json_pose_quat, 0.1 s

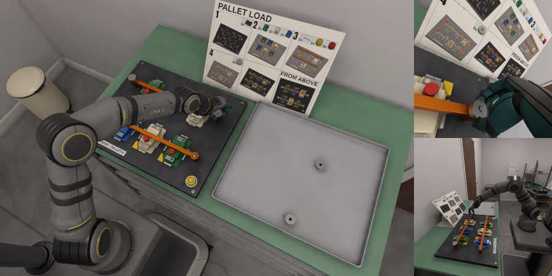R 576 -85 76, 0 1 -100, 86 -51 -1, 20, tips 6 24 103, 20 57 105, 4 55 104. Base. Camera 162 -325 869, 36 26 -90, 47 -88 -7
{"arm": {"position": [0.576, -0.085, 0.076], "rotation": [0.004, -0.868, -0.496, -0.001], "gripper": 0.020, "thumb": [0.006, 0.024, 0.103], "index": [0.020, 0.057, 0.105], "middle": [0.004, 0.055, 0.104]}, "base": [0.000, 0.000, 0.000]}

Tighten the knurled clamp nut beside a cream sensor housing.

{"arm": {"position": [0.577, -0.084, 0.076], "rotation": [0.000, -0.935, -0.355, 0.001], "gripper": 0.004, "thumb": [0.019, 0.054, 0.090], "index": [0.017, 0.040, 0.099], "middle": [0.004, 0.043, 0.099]}}
